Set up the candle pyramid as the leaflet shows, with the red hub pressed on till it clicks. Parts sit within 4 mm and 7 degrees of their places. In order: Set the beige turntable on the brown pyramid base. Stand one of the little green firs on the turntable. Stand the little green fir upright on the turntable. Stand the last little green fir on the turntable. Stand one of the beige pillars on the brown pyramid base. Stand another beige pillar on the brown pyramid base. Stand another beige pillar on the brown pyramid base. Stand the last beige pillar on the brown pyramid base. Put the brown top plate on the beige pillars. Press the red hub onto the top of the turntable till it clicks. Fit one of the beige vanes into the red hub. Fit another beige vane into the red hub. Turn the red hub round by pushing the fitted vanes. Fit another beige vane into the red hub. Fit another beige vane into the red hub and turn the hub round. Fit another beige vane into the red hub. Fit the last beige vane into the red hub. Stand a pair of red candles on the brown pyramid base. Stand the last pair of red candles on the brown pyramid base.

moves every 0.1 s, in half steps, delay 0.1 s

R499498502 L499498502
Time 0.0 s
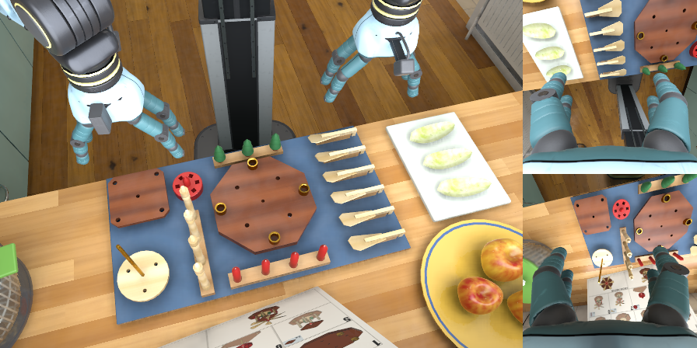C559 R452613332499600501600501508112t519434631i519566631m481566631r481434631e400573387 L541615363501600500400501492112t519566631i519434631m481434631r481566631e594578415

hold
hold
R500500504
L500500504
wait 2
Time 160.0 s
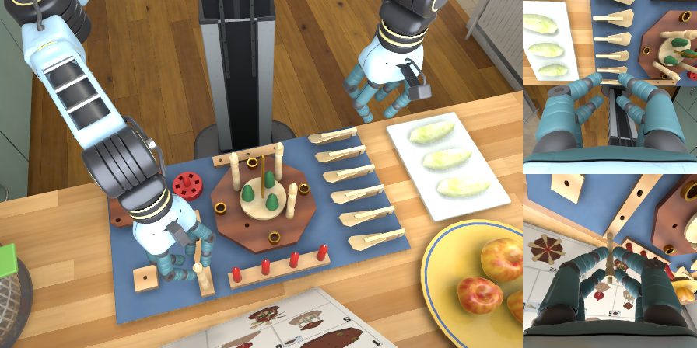C559 R470649301523594477569501572003t519492631i519511631m481514632r481486632e418595380 L544622358500600500403500475020t519518631i519482631m481483631r481518631e594573416

Ri500494500
Rt500501499i500498499m500497499r500504498
Rt500503498i500494497m500492497r500510497
Rt500507496i500490494m500487495r500514495
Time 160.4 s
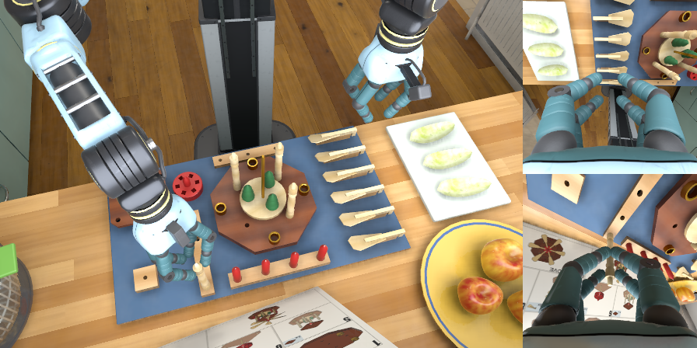C559 R470649301523594477569501572000t519494631i519508632m481514631r481486631e418595380 L544622358500600500403500475020t519518631i519482631m481483631r481518631e594573416

Ri500489495m500487495r500514495
Ri500490495m500487495
Rm500487495
hold
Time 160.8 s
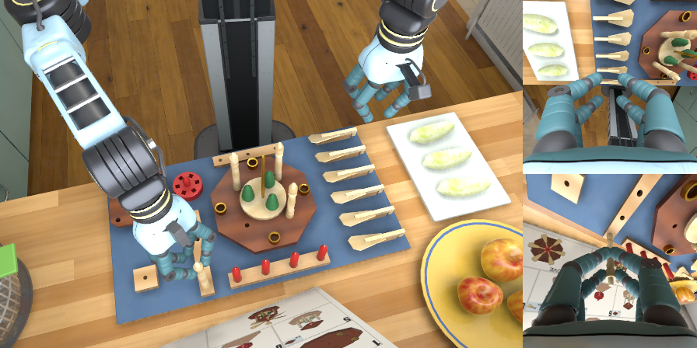C559 R470649301523594477569501572000t519495630i519507631m481514631r481488631e418595380 L544622358500600500403500475020t519518631i519482631m481483631r481518631e594573416

hold
R498496503
R498492503
R500488504
R499484506
R497478508500498500500
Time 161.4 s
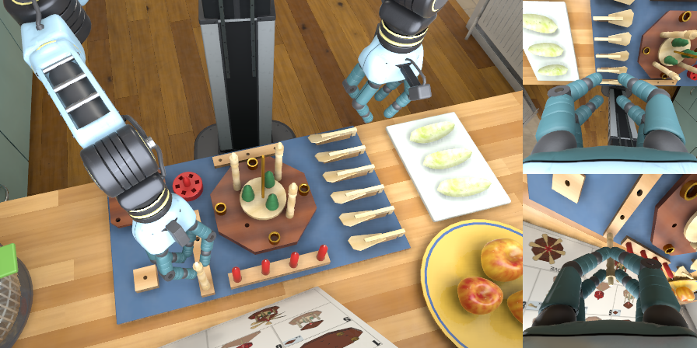C559 R470648301523594477569501572000t519495630i519507631m481514631r481488631e418595380 L544622358500600500403500475020t519518631i519482631m481483631r481518631e594573416

R495472508500496500500
R496466510500492500500
R497464512501490498500
R501464517501484498500
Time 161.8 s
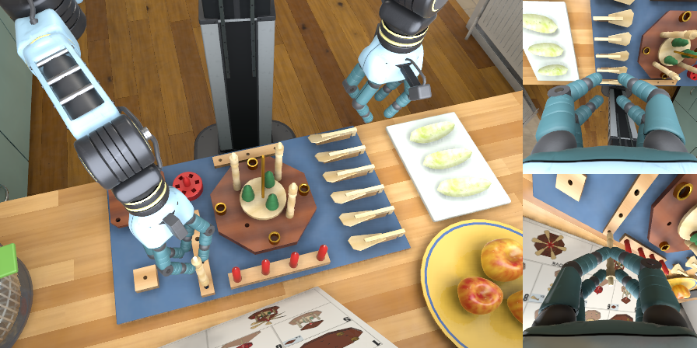C559 R470644302524594477567501574000t519495630i519507631m481514631r481488631e416593380 L544622358500600500403500475020t519518631i519482631m481483631r481518631e594573416

R504466524501478498500
R510472530501470498500
R513480536500464500500
R518490539500460500500
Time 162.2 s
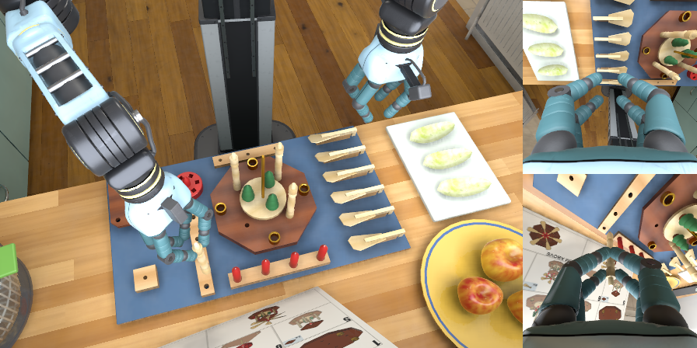C559 R471638305527594481558500581000t519495630i519507631m481514631r481488631e414591381 L544622358500600500403500475020t519518631i519482631m481483631r481518631e594573416

R520498543500460500500
R523500545501460498500
R525500546501458498500
R524498544500460500500
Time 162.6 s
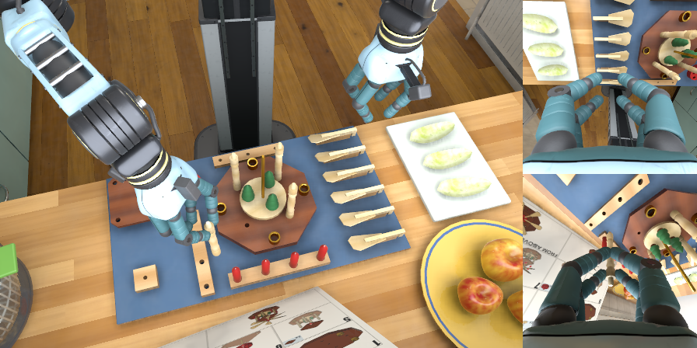C559 R474637312531594488537500593000t519495630i519507631m481514631r481488631e412591381 L544622358500600500403500475020t519518631i519482631m481483631r481518631e594573416

R524498541500464500500
R526498538502470501500
R527500536502476501500
R529502533500482500500
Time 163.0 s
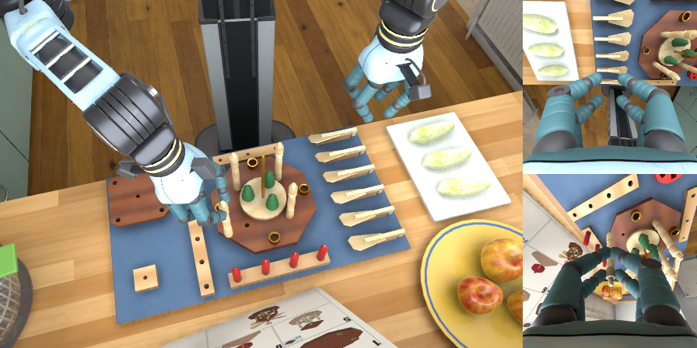C559 R479637320533594495515500599000t519495630i519507631m481514631r481488631e412592381 L544622358500600500403500475020t519518631i519482631m481483631r481518631e594573416

R527504529500486500500
R523506527501490498500
R519508522501492498500
R514510516
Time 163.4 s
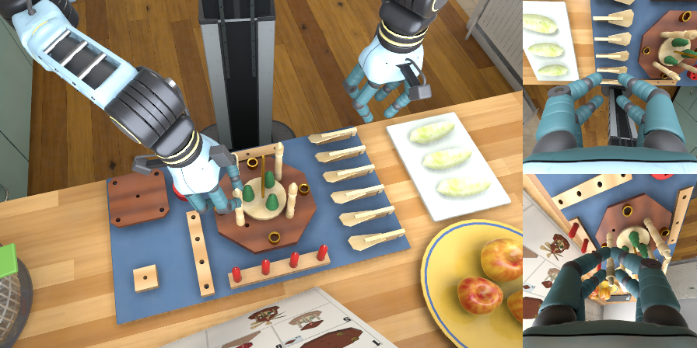C559 R484638324533594498505500600000t519495630i519507631m481514631r481488631e413593381 L544622358500600500403500475020t519518631i519482631m481483631r481518631e594573416

R507510511500496500500
R502512508
R500514504
R498514503
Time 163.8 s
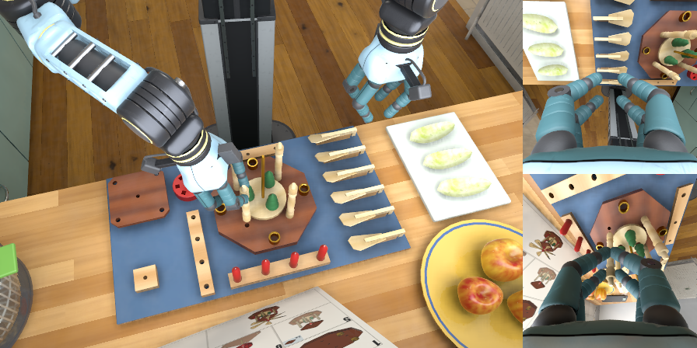C559 R486640326533594500503500600000t519495630i519507631m481514631r481488631e414594381 L544622358500600500403500475020t519518631i519482631m481483631r481518631e594573416

R498510503
R498506503
R496504502
hold
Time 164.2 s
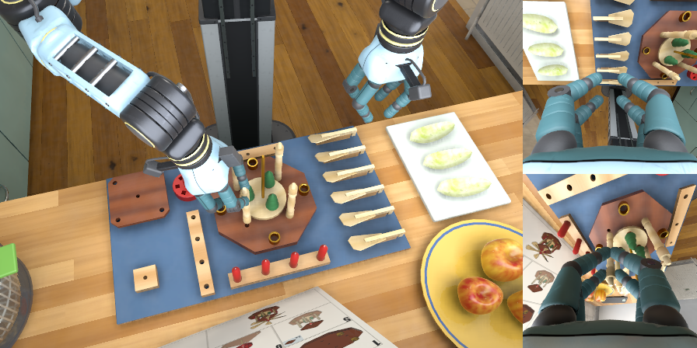C559 R486642327533594500503500600000t519495630i519507631m481514631r481488631e414595381 L544622358500600500403500475020t519518631i519482631m481483631r481518631e594573416

hold
R499500502
hold
hold
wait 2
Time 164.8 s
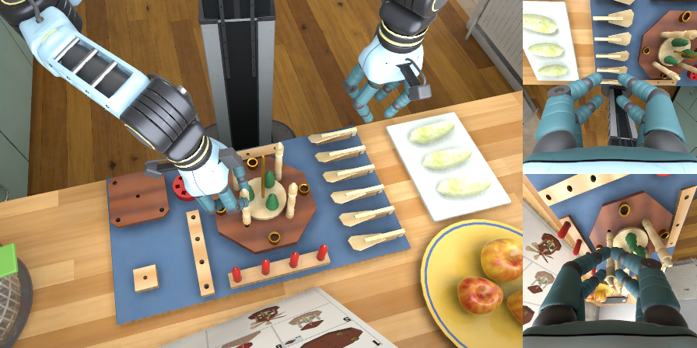C559 R486643326533594500503500600000t519495630i519507631m481514631r481488631e414595381 L544622358500600500403500475020t519518631i519482631m481483631r481518631e594573416

hold
R498498503
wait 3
R498500503
hold
R499502502
hold
R499502502
R498504503
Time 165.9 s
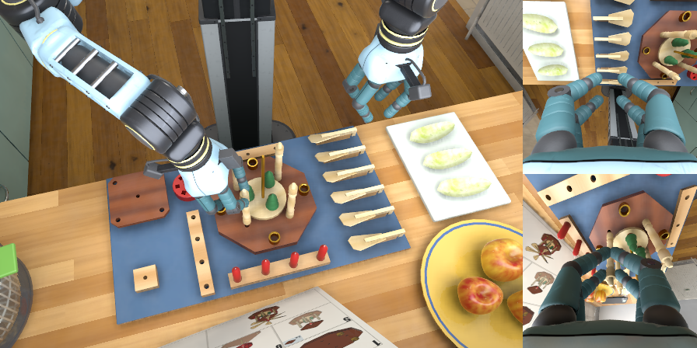C559 R486643326533594500503499600000t519495630i519507631m481514631r481488631e414595381 L544622358500600500403500475020t519518631i519482631m481483631r481518631e594573416

R498506503
R498506503
R499506502
R499506502
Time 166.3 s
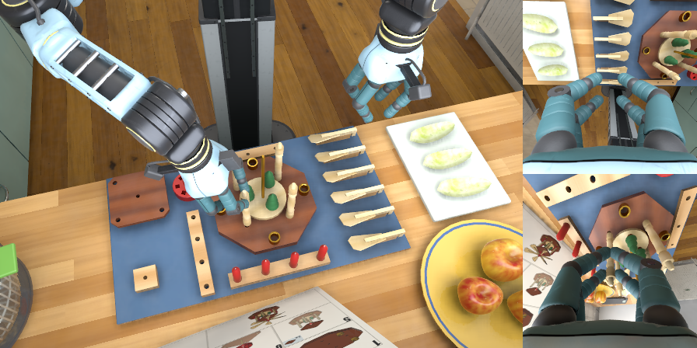C559 R486644326533594500503499600000t519495630i519507631m481514631r481488631e414596381 L544622358500600500403500475020t519518631i519482631m481483631r481518631e594573416

R497506501
R496506502
R496506502
R498506503
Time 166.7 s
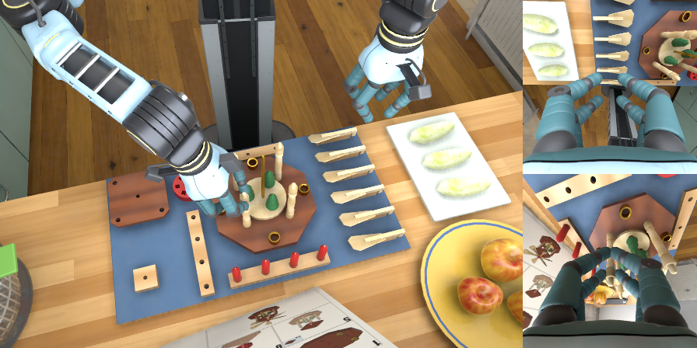C559 R486645326533594500503499600000t519495630i519507631m481514631r481488631e414596381 L544622358500600500403500475020t519518631i519482631m481483631r481518631e594573416

R498504503
hold
R498502503
hold
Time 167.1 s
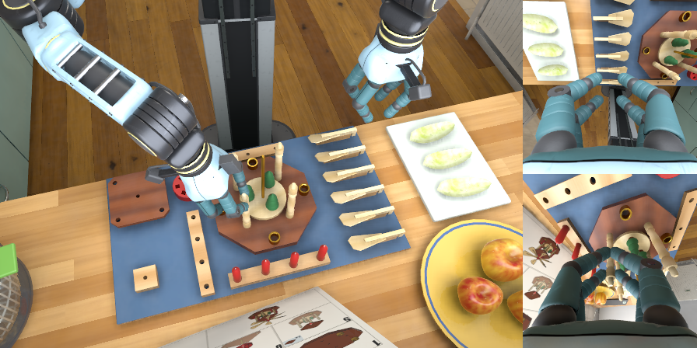C559 R486646326533594500503500600000t519495630i519507631m481514631r481488631e414597381 L544622358500600500403500475020t519518631i519482631m481483631r481518631e594573416

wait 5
Rt500504498i500493496m500489496r500510496
Rt500496500i500501499m500496498r500503498
Rt500487501i500511501m500504500r500494500
Rt500484501i500514501m500507500r500491500
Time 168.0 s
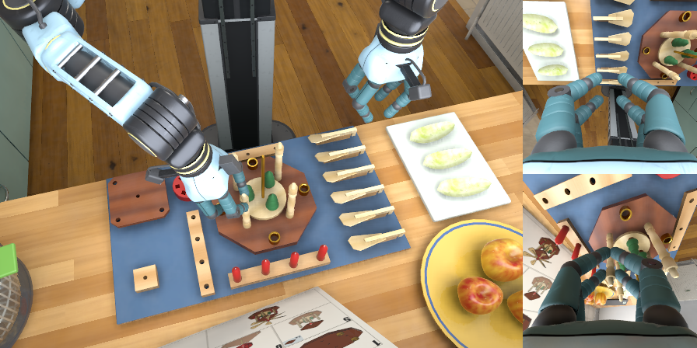C559 R486647326533594500503500600000t519493630i519508630m481514631r481488631e414597381 L544622358500600500403500475020t519518631i519482631m481483631r481518631e594573416

Rm500508500r500491500
Rt500494500m500505500
Rr500497500
hold
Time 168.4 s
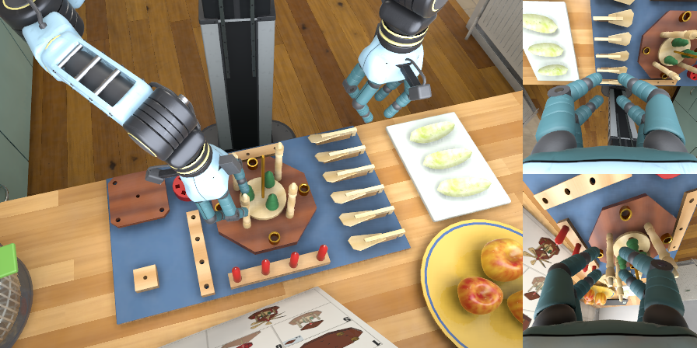C559 R486647326533594500503500600025t519479631i519520631m481521631r481479631e414597381 L544622358500600500403500475020t519518631i519482631m481483631r481518631e594573416

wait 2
R498496503
R498490503
R496480502
R494470501
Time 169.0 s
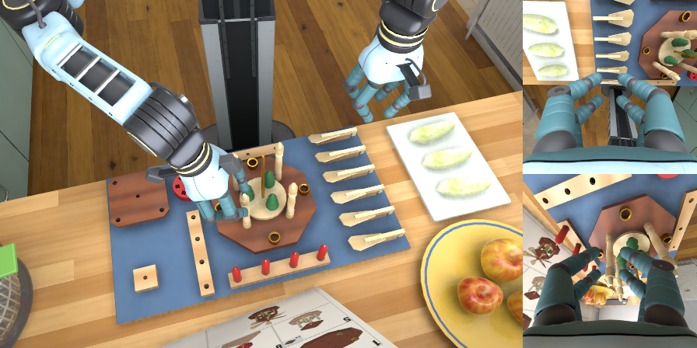C559 R486646326533594500503500600026t519479631i519521631m481521631r481478631e414597381 L544622358500600500403500475020t519518631i519482631m481483631r481518631e594573416

R494462501
R494460501
R495464504
R495472504
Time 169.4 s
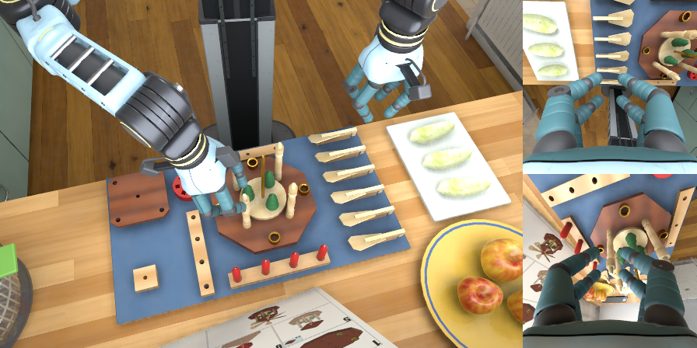C559 R485640326533594499503500600026t519479631i519521631m481521631r481478631e413594381 L544622358500600500403500475020t519518631i519482631m481483631r481518631e594573416

R496482502
hold
hold
hold
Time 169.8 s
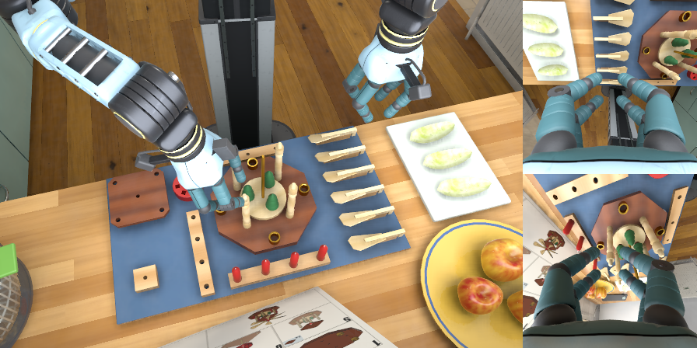C559 R485637326533594500503500600026t519479631i519521631m481521631r481478631e413593381 L544622358500600500403500475020t519518631i519482631m481483631r481518631e594573416

R493498503
R487494501
R476490501
R466488502t500498500i500502500m500502500r500499500
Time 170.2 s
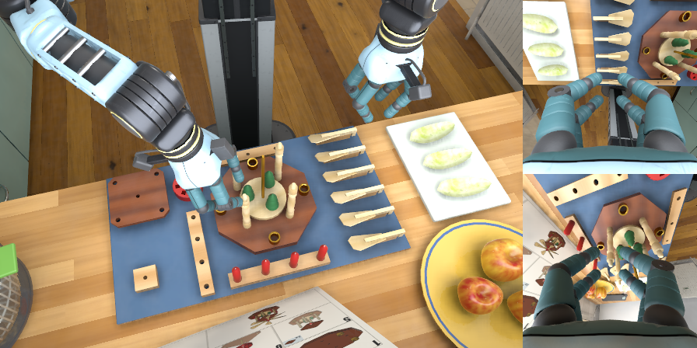C559 R483636326533594500503500600026t519479631i519521631m481521631r481478631e412592381 L544622358500600500403500475020t519518631i519482631m481483631r481518631e594573416

R452490505499498502500
R441494510500496504500t500494500i500505500m500505500r500495500
R434502515499494509500
R428512521500492512500t500495500i500505500m500505500r500495500
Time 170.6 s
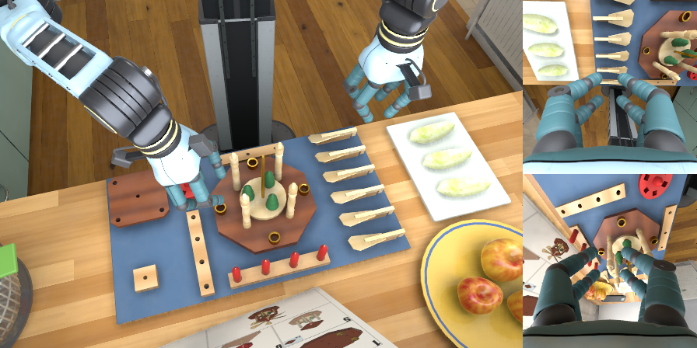C559 R475635327532595499501500600032t519475631i519524631m481524631r481476631e407592382 L544622358500600500403500475020t519518631i519482631m481483631r481518631e594573416

R425524526498488515500t500493500i500507500m500507500r500493500
R421532531498486518500t500495500
R420538533498484518500t500491500i500510500m500510500r500490500
R420540533500484519500t500496500i500505500m500505500r500494500
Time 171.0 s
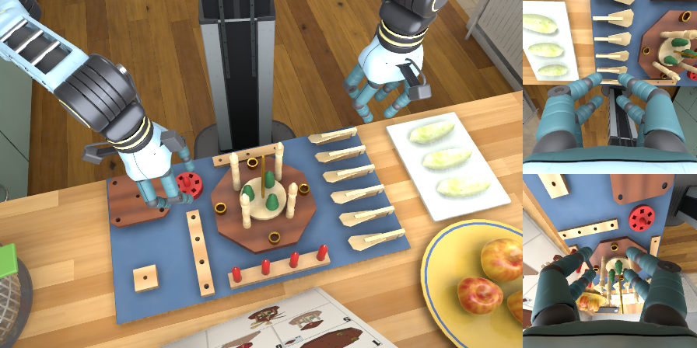C559 R462640331523597500494502600045t519469631i519530631m481531631r481470631e397593385 L544622358500600500403500475020t519518631i519482631m481483631r481518631e594573416

R419540532499484521500t500489500i500512500m500511500r500488500
R420540533499484521500t500495500i500505500m500505500r500495500
R423540532497484519500t500487500i500513500m500513500r500487500
R428540532498486518500t500495500i500506500m500506500r500495500
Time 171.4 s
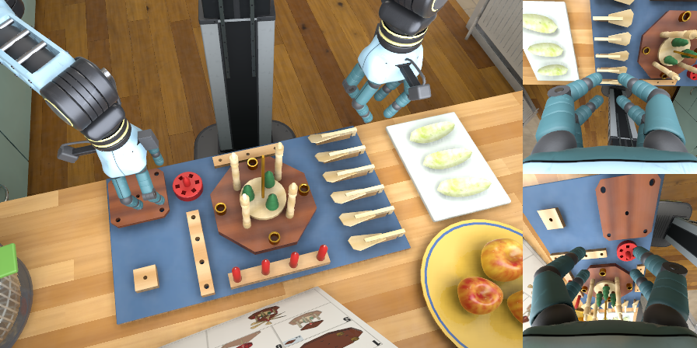C559 R447647336512599500484502599063t519460631i519539632m481539631r481460631e389594390 L544622358500600500403500475020t519518631i519482631m481483631r481518631e594573416

R437542529498488518500t500487500i500514500m500514500r500486500
R449544525499490513500t500495500i500507500m500507500r500494500
R466548521500492512500t500486500i500515500m500515500r500485500
R480546516500494507500t500494499i500507499m500507499r500493499
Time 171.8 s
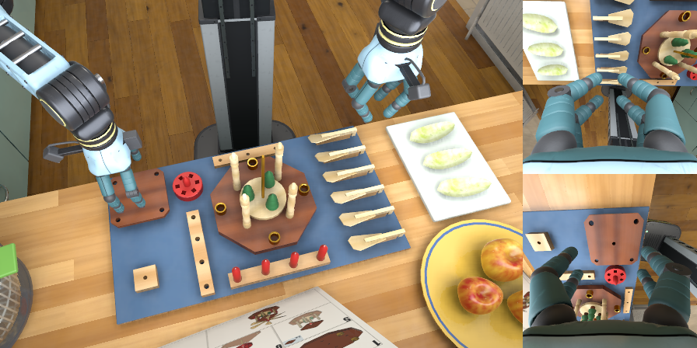C559 R436655341502600499477501597086t519449632i519551632m481551632r481450631e382596395 L543622358500600500403500475020t519518631i519482631m481483631r481518631e594573416

R494542510t500488499i500513499m500513499r500487499
R503536507t500494499i500507499m500507499r500492499
R507526504t500492500i500508500m500508500r500491500
R506518501
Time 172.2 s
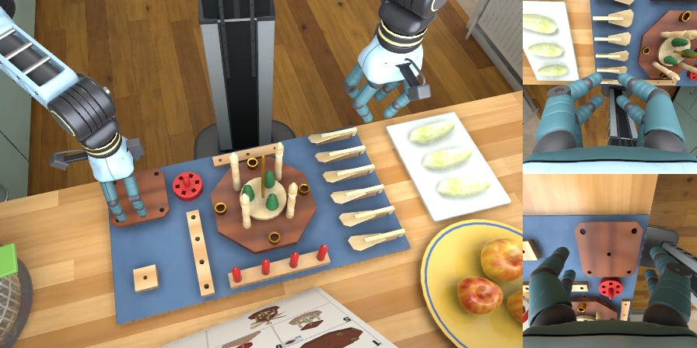C559 R435662342500600500475500597109t519437631i519563631m481563631r481437631e381598396 L544622358500600500403500475020t519518631i519482631m481483631r481518631e594573416

hold
Ri500501500
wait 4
R501498503
hold
hold
Rt500499499i500502499m500502499r500499499
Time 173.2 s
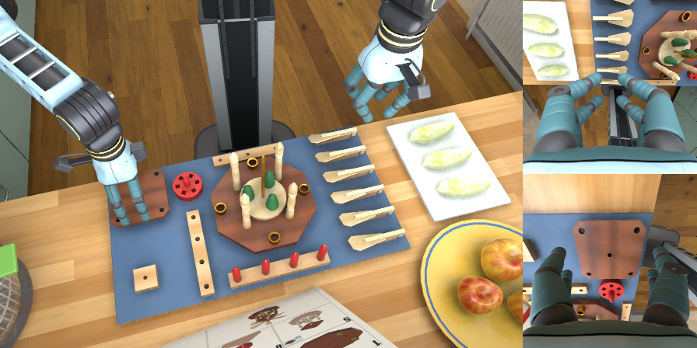C559 R436664342500600500475500597112t519434631i519566631m481566631r481433631e382599396 L544622358500600500403500475020t519518631i519482631m481483631r481518631e594573416

Rt500491496i500509496m500509496r500491496
R501500503t500481489i500519489m500519489r500481489
Rt500476484i500525484m500525484r500475484
Rt500480486i500522485m500522485r500479485
hold
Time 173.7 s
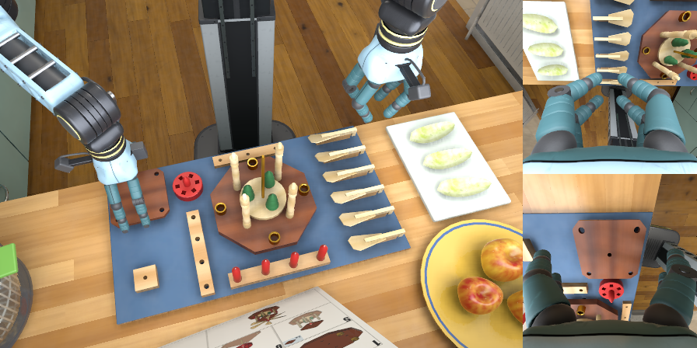C559 R436664342500600500475500597112t519414619i519585621m481585621r481415621e382599396 L544622358500600500403500475020t519518631i519482631m481483631r481518631e594573416

hold
hold
Rt500500499
R501500503t500501500i500498501m500498501r500501501
R501506503t500503503i500494505m500494505r500505505
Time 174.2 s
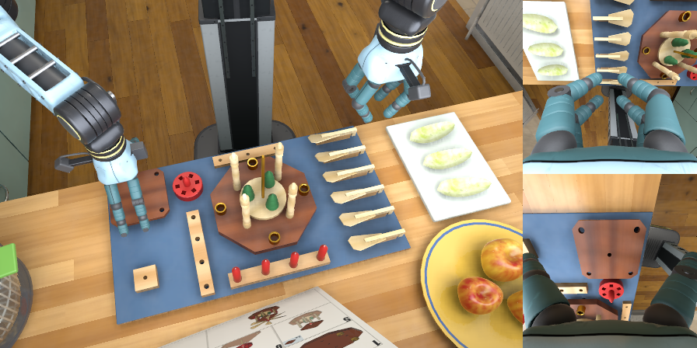C559 R436664342500600500475500597112t519406613i519594613m481595613r481406613e382599396 L544622358500600500403500475020t519518631i519482631m481483631r481518631e594573416

R502512501t500511507i500488508m500488508r500511508
R502520501499500502500t500505504i500489507m500489507r500512507
R502524501t500510505i500489506m500489506
R502528501t500510506i500490506m500490506r500508504
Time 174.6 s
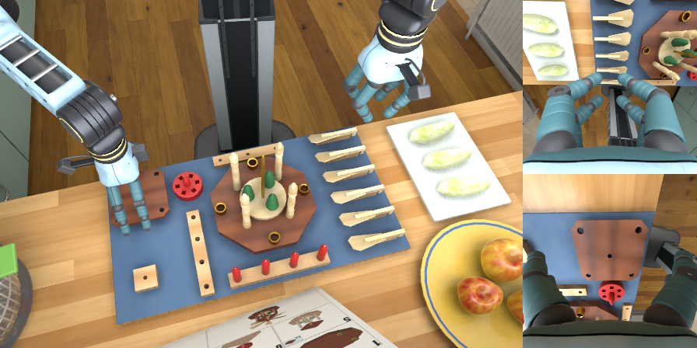C559 R436666342500600500475500597112t519414619i519585620m481585620r481414620e382600395 L544622358500600500403500475020t519518631i519482631m481483631r481518631e594573416

R501526503t500511506i500491506m500490506r500510506
R501522503t500506504i500494504m500494504r500504503
R501516503t500506503i500495503m500495503r500505503
R499512502t500501501m500498501r500502501
